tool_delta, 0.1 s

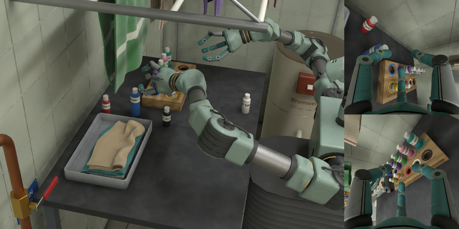R 151 872 1687, -92 39 -2, 39 92 0, 51, tips 0 -33 147, 29 16 147, -29 17 147. L -63 877 1465, -64 35 69, -24 -94 25, 52, tips 0 34 147, 29 -17 147, -30 -17 147. Base. Camera 1027, 2 57 82, 100 -3 0

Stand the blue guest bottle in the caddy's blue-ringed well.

R500500500t500500500i499500500m500500500 L528494500500501500501t500500500i500500500m500500500 B500500500
